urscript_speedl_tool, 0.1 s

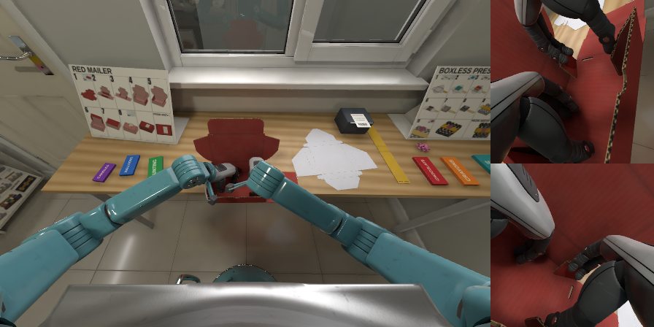R 33 512 299, 0 100 3, 3 -4 100, 65, tips 15 4 124, 21 85 125, 4 82 125. L -65 551 298, 1 100 0, -66 1 -75, 47, tips 15 -16 124, 21 -78 125, 4 -78 125. Base. Head 0 54. Camera 1308, 0 81 58, 100 0 0

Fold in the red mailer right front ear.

speedl(in_tool([-0.073, 0.015, -0.043, -0.02, 0.00, 0.20]), a=5) # right
rq_move(184) # right
set_thumb([0.010, 0.122, -0.029]) # right
set_index([-0.005, -0.075, -0.010]) # right
set_middle([0.000, -0.033, -0.004]) # right
speedl(in_tool([0.000, 0.000, 0.000, 0.00, 0.00, 0.00]), a=5) # left
rq_move(135) # left
set_thumb([0.000, 0.000, 0.000]) # left
set_index([0.000, 0.000, 0.000]) # left
set_middle([0.000, 0.000, 0.000]) # left
set_base([0.000, 0.000, 0.00])
set_head([0.00, 0.00])
